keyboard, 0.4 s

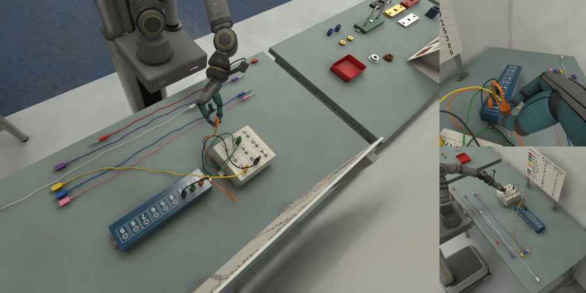R 41 549 386, 36 74 -56, -85 2 -53, 1, tips 14 30 104, 14 49 105, 6 38 52. Base. Camera 747, 8 87 48, 100 -10 0

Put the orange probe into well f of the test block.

> d39 f7 s33 k4 q14 l2 x1
